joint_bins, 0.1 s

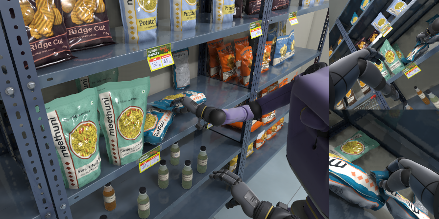R joints 51 20 -46 89 -49 -73 75, 695 -252 1006, 75 -45 -49, 42 -26 87, 0, tips 16 36 106, 26 46 108, 7 46 108. L joints 24 48 -22 108 -65 14 119, 565 218 974, 63 -57 -53, -41 33 -85, 83, tips 17 11 104, 26 -92 107, 7 -92 107. Torso joints 297. Camera 732 795 1547, 0 -89 -46, -100 0 -1

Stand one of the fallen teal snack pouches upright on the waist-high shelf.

128 128 130 130 126 128 132 1 128 128 128 128 128 128 128 128 128 128 128 128 128 128 128 128 255 128 128 128 128 128 128 128 128 128 128
